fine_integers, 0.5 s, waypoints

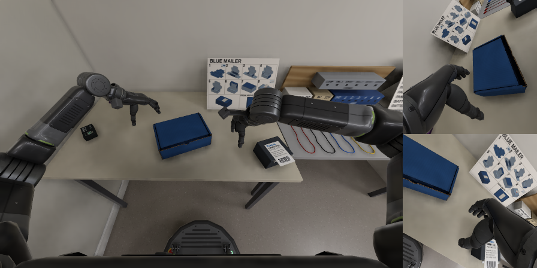R 434 -143 973, -16 -1 -99, 99 7 -16, 73, tips 15 3 124, 21 91 125, 4 91 125, -12 91 122, -28 93 108. L 540 242 981, 1 0 -100, -66 75 -1, 96, tips 15 12 123, 21 -106 124, 4 -106 125, -13 -107 122, -28 -104 102. Base. Head 0 49. Camera 81 0 1409, 64 0 -77, 0 -100 0
43439,-14272,97327,-20668,-22112,1746,7324,1518,260,12437,2099,9097,12537,410,9072,12522,-1210,9129,12194,-2804,9274,10799,53953,24170,98106,-11145,29300,-83,9600,1518,1227,12277,2119,-10592,12384,403,-10635,12533,-1272,-10682,12193,-2812,-10397,10239,0,0,0,-20,8486

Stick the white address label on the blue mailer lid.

43391,-14251,97344,-20660,-22105,1750,8763,1516,-754,12436,2299,9815,12639,511,9972,12622,-1210,6029,10994,-2504,6774,10999,53916,24190,98133,-11143,29292,-85,9600,1513,1223,12278,2097,-10639,12359,399,-10623,12534,-1268,-10680,12196,-2806,-10368,10236,16,-7,-3,-4,8483
